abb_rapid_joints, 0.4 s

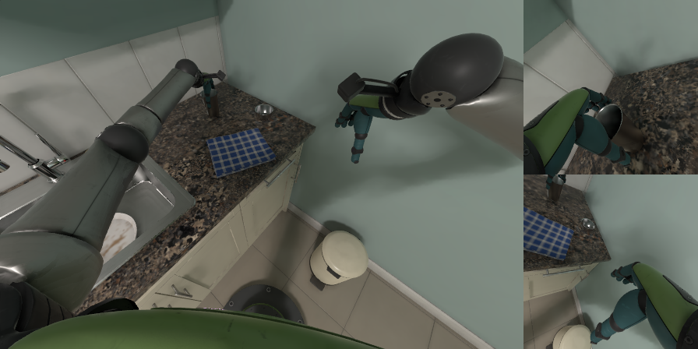R joints 84 47 -63 126 66 -95 62, 474 -136 238, 0 0 -100, 98 17 0, 96, tips 15 -12 123, 21 106 124, 4 106 125, -13 107 122, -28 104 102. L joints 73 25 -53 37 40 -46 21, 840 352 90, 22 5 -97, -96 -16 -23, 95, tips 15 8 124, 21 -102 125, 4 -102 125, -13 -103 122, -28 -101 104. Camera 123 12 533, 59 9 -80, 15 -99 0
T_ROB_R: MoveAbsJ [84.3,47.0,-63.2,126.1,65.9,-95.0,62.2], vmax, fine, tool0;
T_ROB_R: g_MoveTo 96.0;
T_ROB_R: Set_thumb [14.9,-12.0,123.1];
T_ROB_R: Set_index [21.1,105.6,124.2];
T_ROB_R: Set_middle [3.9,106.3,125.3];
T_ROB_R: Set_ring [-12.6,106.7,121.6];
T_ROB_R: Set_little [-28.2,104.3,102.2];
T_ROB_L: MoveAbsJ [72.7,24.7,-52.7,36.6,40.4,-46.1,20.9], vmax, fine, tool0;
T_ROB_L: g_MoveTo 95.5;
T_ROB_L: Set_thumb [14.8,8.4,124.2];
T_ROB_L: Set_index [21.1,-102.2,125.4];
T_ROB_L: Set_middle [4.0,-102.0,125.4];
T_ROB_L: Set_ring [-12.5,-103.0,121.9];
T_ROB_L: Set_little [-27.6,-101.0,104.1];

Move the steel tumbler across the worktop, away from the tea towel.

T_ROB_L: MoveAbsJ [72.4,24.4,-52.7,36.1,40.2,-45.5,20.8], vmax, fine, tool0;
T_ROB_L: g_MoveTo 89.6;
T_ROB_L: Set_thumb [14.8,2.9,124.2];
T_ROB_L: Set_index [21.2,-98.7,125.4];
T_ROB_L: Set_middle [4.0,-96.5,125.3];
T_ROB_L: Set_ring [-12.5,-98.5,122.0];
T_ROB_L: Set_little [-27.6,-96.0,106.1];
